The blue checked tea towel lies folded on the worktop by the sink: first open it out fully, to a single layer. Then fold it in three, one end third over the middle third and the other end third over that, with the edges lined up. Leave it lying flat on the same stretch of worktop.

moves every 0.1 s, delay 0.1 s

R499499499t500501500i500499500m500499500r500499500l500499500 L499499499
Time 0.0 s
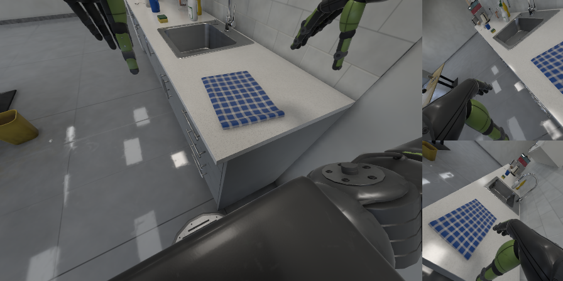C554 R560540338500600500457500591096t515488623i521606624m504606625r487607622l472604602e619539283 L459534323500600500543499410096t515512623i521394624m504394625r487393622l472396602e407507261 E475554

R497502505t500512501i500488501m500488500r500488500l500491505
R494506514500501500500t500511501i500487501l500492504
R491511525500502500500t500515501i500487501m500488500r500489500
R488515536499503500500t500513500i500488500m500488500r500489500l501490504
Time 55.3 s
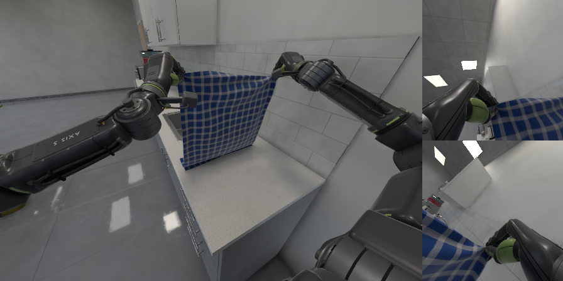C533 R568529410496556583498417556000t519542624i522552626m506546625r487547622l473549609e611551298 L477522362526527593517593469000t513458624i522450626m505452626r488453622l472451610e405553271 E472533

R515538469492503499500 L515537470497501499500e499523501
R515538469492503499500 L514537469497501499500
R515538470492503499500 L514538469497504500500e496522497
R515538470493503499500 L514537470497508502500e493517494
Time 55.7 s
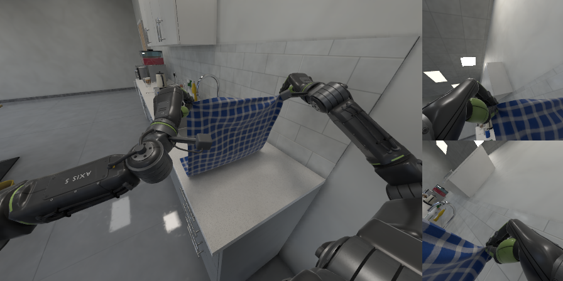C533 R575546397500564576500424564000t519543624i522553626m506546625r487547622l473549609e614574292 L484540349527530591518592464000t513458624i522449626m505452626r488453622l472451610e404564270 E472533

R514537470492504499500e498537479 L513537471498510504500e490518492
R514536471492504500500e498531477 L513537470498511504500e490520490
R514534473492503500500 L514537470498512504500e492519490
R514534473492503500500 L514538470498512504500e492520489
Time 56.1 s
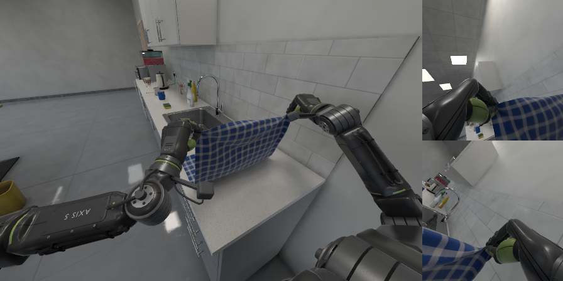C533 R581562385503572570505430572000t519543624i522553626m506546625r487547622l473549609e613591283 L491557337538534586509591459000t513458624i522449626m505452626r488453622l472451610e400572267 E472533

R513533473493503500500 L513537471499511504500e493521489
R513533474493503499500 L513537470500511505500e495520489
R513533474492503500500 L513538470501511505500e495521488
R513533473492503500500 L514537471501512505500
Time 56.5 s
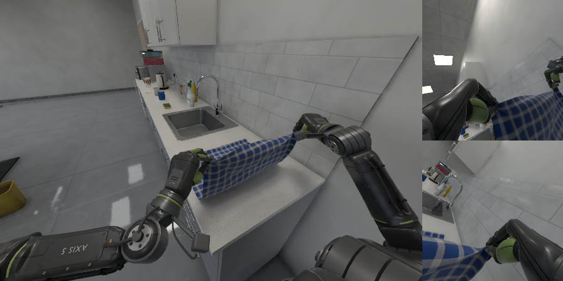C533 R588577373506578562509438578000t519543624i522553626m506546625r487547622l473549609e610602272 L498574324550539578497590457000t513457624i522449626m505452626r488453622l472451610e397581262 E472533

R514533473492503500500 L513538471501512505500
R514533474493503500500 L513538471501511505500e498520488
R513533474493503501500 L514538471500511505500e499517489
R514533474493503501500 L514538471500512505500e500518488
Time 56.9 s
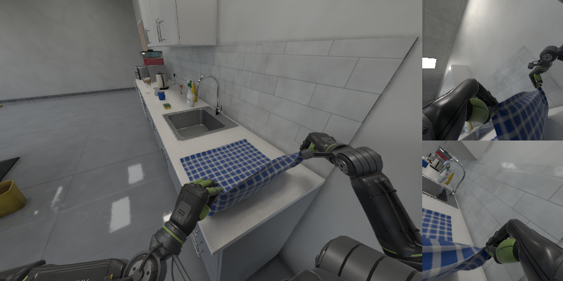C533 R594592362508584553513446583000t519543624i522553626m506546625r487547622l473549609e607611259 L504591311559541569483590461000t513457624i522449626m505451626r488453622l472451610e396592256 E472533

R514533474493503501500 L514538471501512505500e501518488
R513534474492503501500 L514538471501512505500e502517490
R513533474493503501500 L514538471501511506500e503516491
R514533473493503501500 L514538470501511506500e504515492
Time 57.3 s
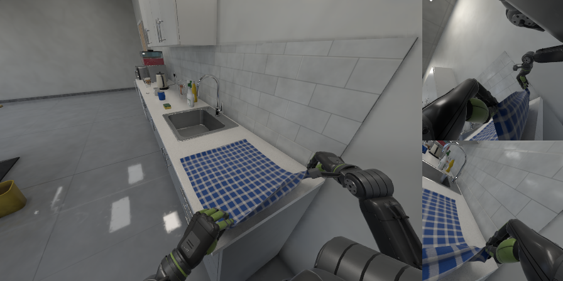C533 R600607350509590543519456588000t519543624i522553627m506546625r487547622l473549609e602615245 L512608298567545559470589466000t513457623i522449626m505451626r488453622l472451610e396600251 E472533

R515533472495502500500e486500462 L515537469500511505500e506515492
R515533472497501500500e483499461 L514535471500510504500e508515493
R513527475 L512528475e509515494
R510518481 L509519481500502501500
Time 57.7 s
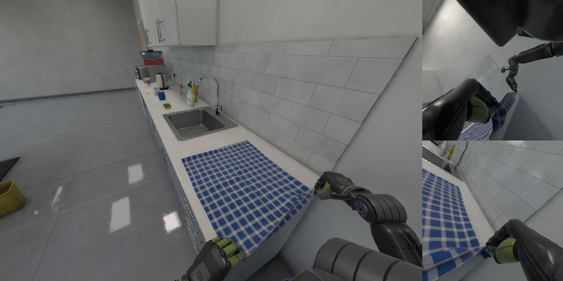C533 R607622338509593536523462590000t519543624i522553627m506546625r487547622l473549609e595616229 L519624284572549549459587472000t513456623i522449626m505451626r488453622l472451610e399607248 E472533

R506509489 L505509489
L500503497
hold
hold
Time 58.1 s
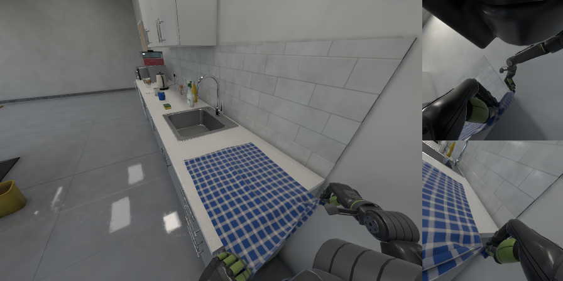C533 R610627332509593536523463590000t519543624i522553627m506546625r487547622l473549609e591616222 L522629279573550547458587473000t513456623i522449626m505451626r488453622l472451610e401611246 E472533

hold
hold
hold
hold
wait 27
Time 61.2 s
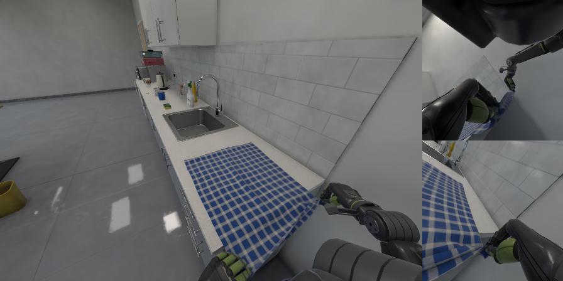C533 R610627332509593536523463590000t519543624i522553627m506546625r487547622l473549609e591616222 L521629279572550547458587473000t513456623i522449626m505451627r488453622l472451610e401611246 E472533

hold
hold
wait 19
R495491506 L496490504
R491482511 L493480509
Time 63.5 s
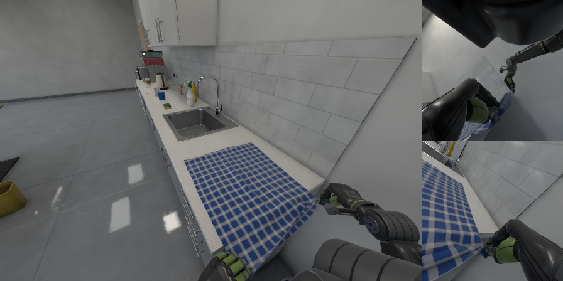C533 R610627332509593536523463590000t519543624i522553627m506546625r487547622l473549609e591616222 L521629279572550547458587473000t513456623i522449626m504450627r488453622l472451610e401611246 E472533

R489470516502499499500 L490468515500498499500e490481511
R488460518504498499500 L488458518501496498500e490476514
R487457518505497499500 L487453519502495498500e491474514
R487458517507497499500 L487453519502493498500e493475513
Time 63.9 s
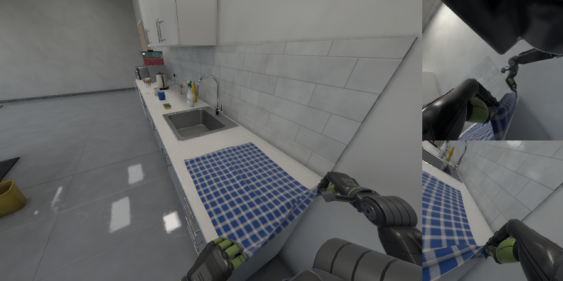C533 R606615338509592539522460589000t519543624i522553627m506546625r487547622l473549609e597615230 L518616285572549550460587472000t513456623i522449626m504450627r488453622l472451610e398603250 E472533

R488458517508497499500 L487453519502492497500e495475513
R488457516508497499500 L487452518503492497500e496474513
R488458515508498499500 L488453518503492497500e498473514
R489459515508498499500 L488453519503491497500e499471514
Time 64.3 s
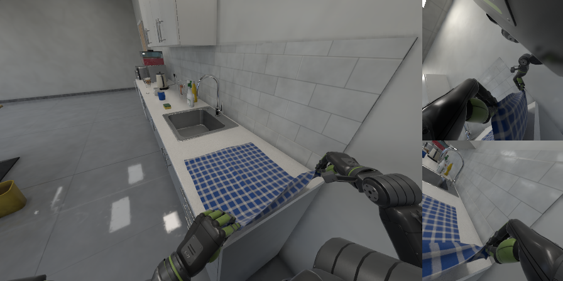C533 R601597345508587549518451585000t519543624i522553626m506546625r487547622l473549609e604612241 L513596294567545559466589471000t513456623i522449626m504450627r488453622l472451610e395592256 E472533

R489460515507497499500 L488454519503491497500e499472512
R489459515508497499500 L488453518502492497500e500470511
R490459513508498499500 L488453517502492497500e501469510
R490457512508498499500 L489452515503492496500e503466510
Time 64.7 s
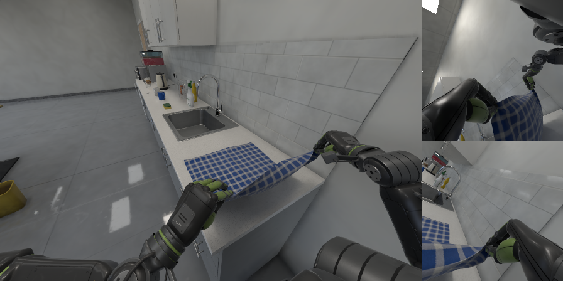C533 R596579353507581559514441579000t519543624i522553626m506546625r487547622l473549609e610607253 L507575303561540568474592470000t513456623i522449626m505450627r488453622l472451610e394579261 E472533

R490456511509497499500 L490451514503491496500
R491458511509497499500 L490452515503491497500
R491455512508498499500 L490451515503491497500
R489453514508498499500 L490452514503491497500e504464504
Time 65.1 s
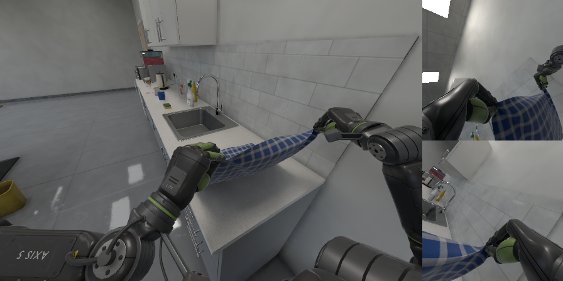C533 R593560359506573568510431572000t519543624i522553626m506545625r487547622l473549609e614599266 L503554311554534577482594471000t513456623i522449626m505451627r488453622l472451610e395564264 E472533

R488451515509498499500 L490452514503492497500e505463502
R489451514509497499500 L490451515503491497500e507467502
R489451514508497499500 L489451515502491496500e509469501
R489451514508498499500 L490451514503491496500e509470500
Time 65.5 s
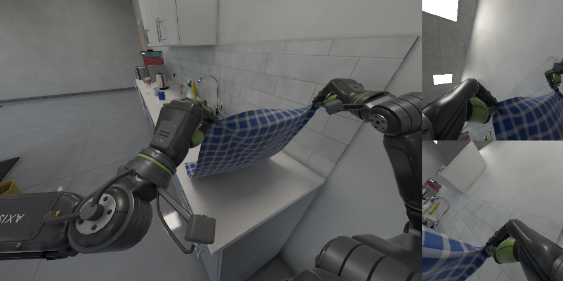C533 R588540366504564577507423564000t518543624i522553626m506545625r487547622l473549609e616587278 L498533319544529585490596472000t513456623i522449626m505451627r488453622l472451610e398550265 E472533

R490451511509498499500 L492450511503491497500
R492450508509497499500 L494449507503491497500
R494448504510497499500 L496448504503491497500e516469499
R496448501510498499500 L497448502503491497500e518466497
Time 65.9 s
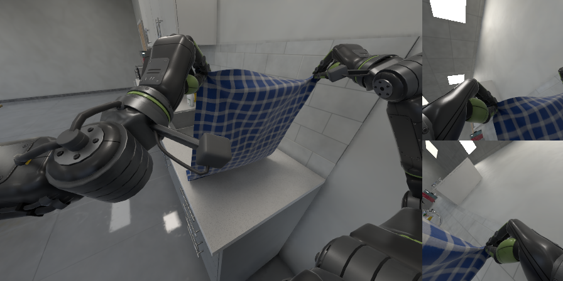C533 R584518372502555584503416555000t518543624i522553626m506545625r487547622l473549609e616573288 L495511325534524591498597475000t513456623i522449626m505451626r488453622l472451610e402537265 E472533

R496448500509498499500 L497448501503491496500e520468497
R496448500509497499500 L497448500503491497500e521471497
R496448501508497499500 L497448501502492497500e521472495
R496450501507498499500 L497450501502494497500e520474494
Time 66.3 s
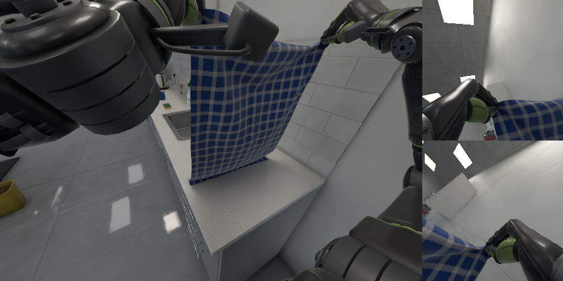C533 R582495374499543590500410543000t518543624i522553626m506545625r487547622l473549609e614560293 L493489327522519596506598479000t513456623i522449626m505451626r488453622l472451610e410523263 E472533

R497462499 L498463499502496499500
R498477498 L498477498
R498490498 L499490498
R499496498
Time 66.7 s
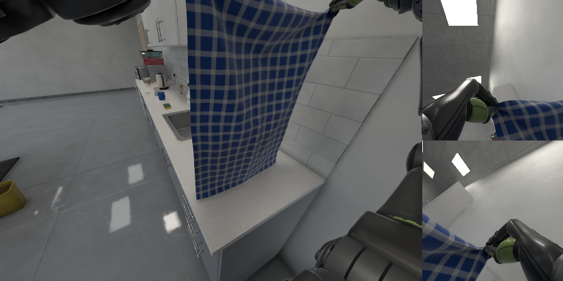C533 R581479375498538592498408538000t518543624i522553626m506545625r487547622l473549609e611549297 L492473328517517597509598481000t513456623i522449626m505451626r488453622l472451610e415515261 E472533

hold
R500499498501500500500
hold
L499498497
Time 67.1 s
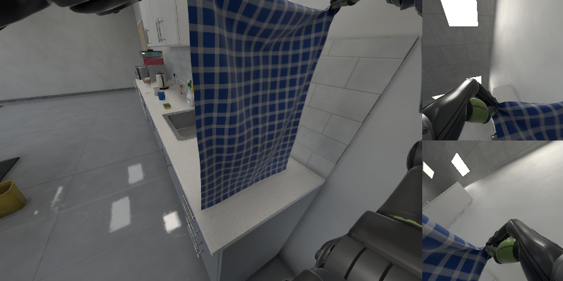C533 R581479375498538593498407538000t518543624i522553626m506545625r487547622l473549609e611549297 L492472328517517597509598481000t513456623i522449626m505451626r488453622l472451610e415515260 E472533

hold
hold
L499499498
hold
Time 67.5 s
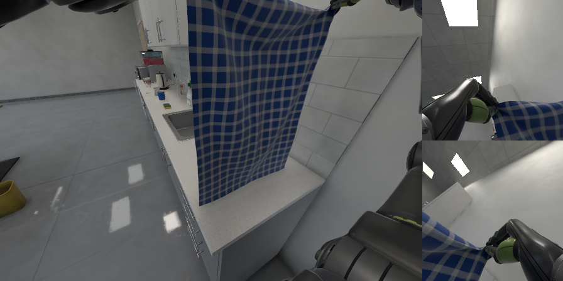C533 R581479375498537593498407537000t518543624i522553626m506545625r487547622l473549609e611549297 L492472328517517597509598481000t513456623i522449626m505451626r488453622l472451610e415515260 E472533

hold
hold
hold
hold
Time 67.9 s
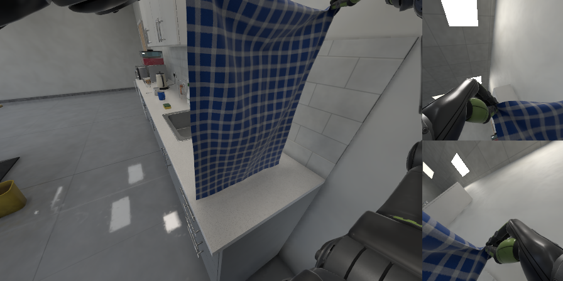C533 R581479375498537593498407537000t518543624i522553626m506545625r487547622l473549609e611549297 L492472328517517597509598481000t513456623i522449626m505451626r488453622l472451610e415515260 E472533

hold
hold
hold
hold
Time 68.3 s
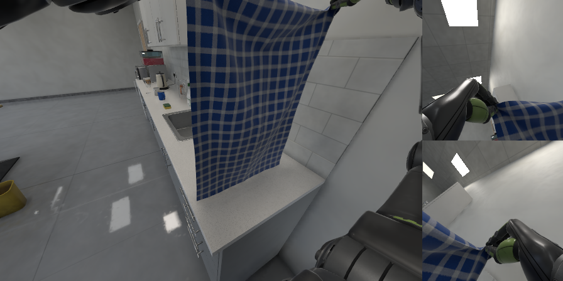C533 R581479375498537593498407537000t518543624i522553626m506545625r487547622l473549609e611549297 L492472328517517597509598481000t513456623i522449626m505451626r488453622l472451610e415515260 E472533

hold
hold
hold
hold
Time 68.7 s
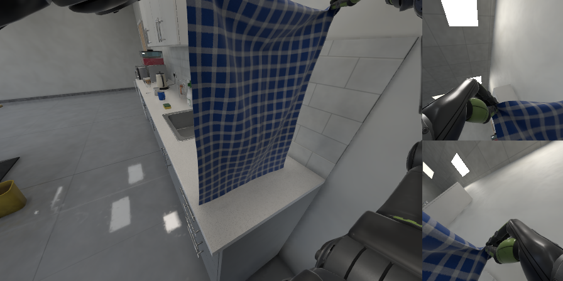C533 R581479375498537593498407537000t518543624i522553626m506545625r487547622l473549609e611549297 L492472328517517597509598481000t513456623i522449626m505451626r488453622l472451610e415515260 E472533

hold
hold
hold
hold
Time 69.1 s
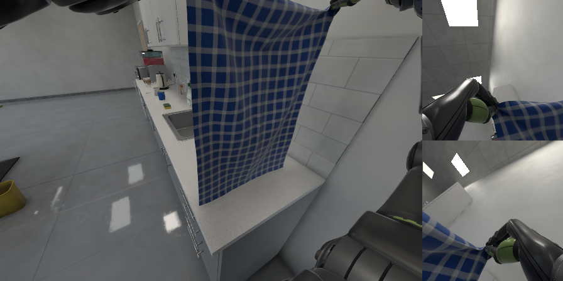C533 R581479375498537593498407537000t518543624i522553626m506545625r487547622l473549609e611549297 L492472328517517597509598481000t513456623i522449626m505451626r488453622l472451610e415515260 E472533

hold
hold
hold
hold
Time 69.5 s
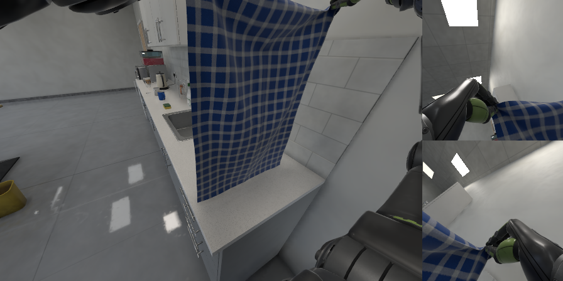C533 R581479375498537593498407537000t518543624i522553626m506545625r487547622l473549609e611549297 L492472328517517597509598481000t513456623i522449626m505451626r488453622l472451610e415515260 E472533

hold
hold
hold
hold
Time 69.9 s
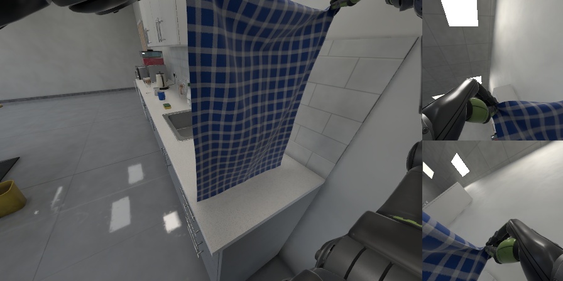C533 R581479375498537593498407537000t518543624i522553626m506545625r487547622l473549609e611549297 L492472328517517597509598481000t513456623i522449626m505451626r488453622l472451610e415515260 E472533

hold
hold
hold
hold
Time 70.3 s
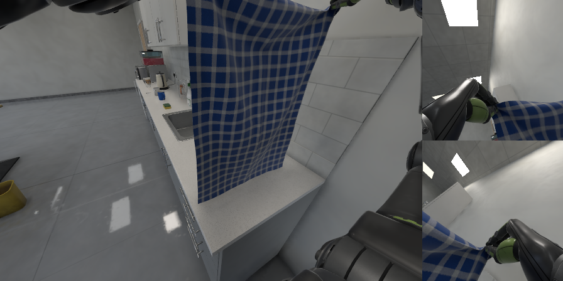C533 R581479375498537593498407537000t518543624i522553626m506545625r487547622l473549609e611549297 L492472328517517597509598481000t513456623i522449626m505451626r488453622l472451610e415515260 E472533

hold
hold
hold
hold
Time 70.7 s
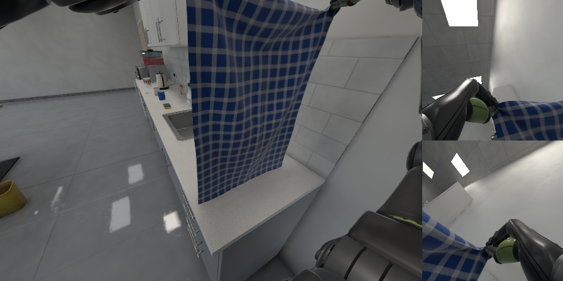C533 R581479375498537593498407537000t518543624i522553626m506545625r487547622l473549609e611549297 L492472328517517597509598481000t513456623i522449626m505451626r488453622l472451610e415515260 E472533

hold
hold
hold
R496498503 L497499503
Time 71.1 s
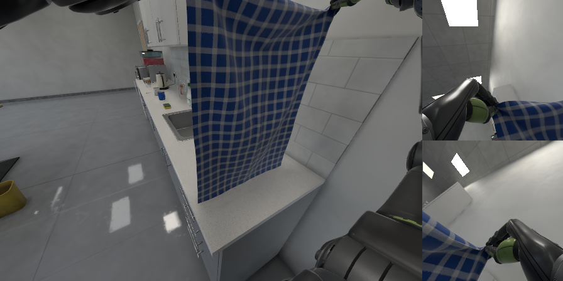C533 R581479375498537593498407537000t518543624i522553626m506545625r487547622l473549609e611549297 L492472328517517597509598481000t513456623i522449626m505451626r488453622l472451610e415515260 E472533

R483497527500500501500 L483498527500500499500e497509505
R468496555500501501500 L468497554e496517510
R459497572 L458498571e499520514
R456498578e463467530 L455500578e507519517
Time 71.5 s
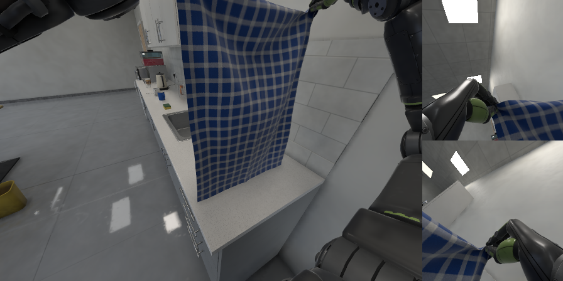C533 R572478391498538592499408538000t518543624i522553626m506545625r487547622l473549609e607543301 L483471344517517597510598481000t513456623i522449626m505451626r488453622l472451610e413519263 E472533

R459499574e455471532 L458500575e516515517
R467499560 L467500560e521509515
R476497543502500501500 L476499544e524500510
R480496535 L479497536e530496509
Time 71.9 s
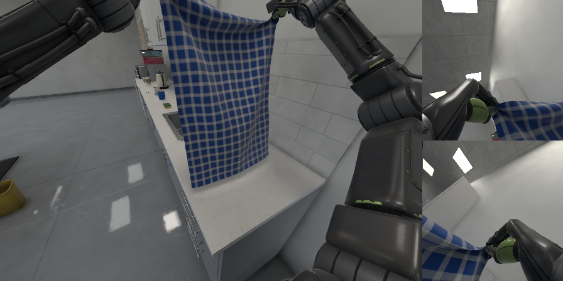C533 R557479420498539592499408539000t518543624i522553626m506545625r487547622l473549609e590529311 L468472373517518597510598480000t513456623i522449626m505451626r488453622l472451610e420525267 E472533

R482497529 L482496529e533498510
R488498518 L488498517e525501508
R494499507 L494500506e512503505
R499502499 L498503499e503505503
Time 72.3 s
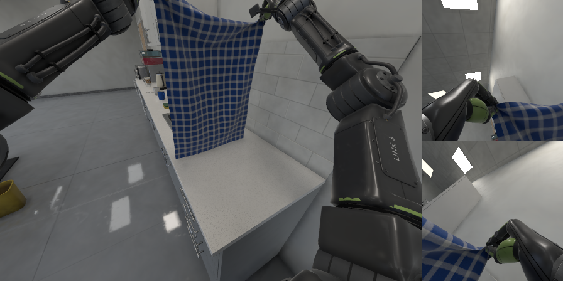C533 R550479432498538593499407538000t518543624i522553626m506545625r487547622l473549609e575524318 L461472385517517597510598481000t513456623i522449626m505451626r488453622l472451610e430523271 E472533

R502512495 L501513495e491512504
R504533493 L502534493e476528506
R503549492e533529496 L503551492e469541507
R504559492500501500500e534526490 L502560491e471548506
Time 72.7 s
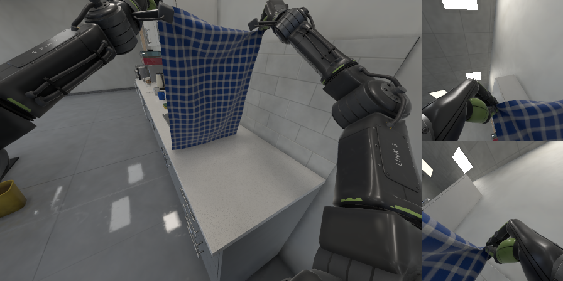C533 R551489431498537593499407537000t518543624i522553626m506545625r487547622l473549609e581529319 L462483384517517597510598481000t513456623i522449626m505451626r488453622l472451610e424529273 E472533

R505560488e532523487 L505560487500500499500e476546503
R510554479498501500500e532522483 L510556478499500498500e479539499
R515548469495502500500e532523480 L516549468497500498500
R519543461492503500500 L520544461496500499500
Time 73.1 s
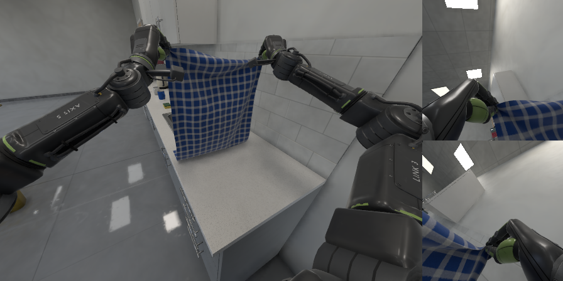C533 R555514424500539592500408539000t518543624i522553626m506545625r487547622l473549609e596540311 L466508377517518597512597480000t513456623i522449626m505451626r488453622l472451610e412548273 E472533

R521541457491503500500 L522541457497500499500
R522540458491503500500 L522541458497500499500
R522541459490504500500 L521543459496502499500e495523497
R520542460490504500500 L520543460495505500500e492522494
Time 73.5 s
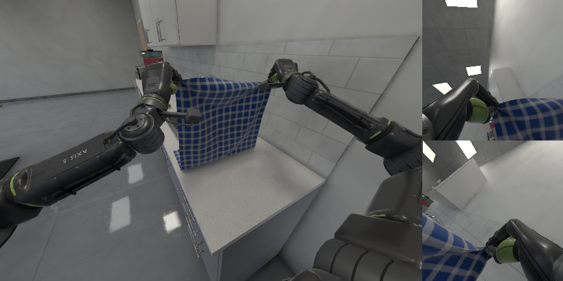C533 R564533407504550587503413550000t519543624i522553626m506545625r487547622l473549609e609554301 L475526359517522596514596476000t513456623i522449626m505451626r488453622l472451610e405560271 E472533

R520543460490504500500 L520544460495508501500e490522492
R521543460490504500500 L521544460496511502500e489523490
R523544460490504501500 L521544460496513503500e490523489
R524543460490504501500 L522544460496513504500e491523489
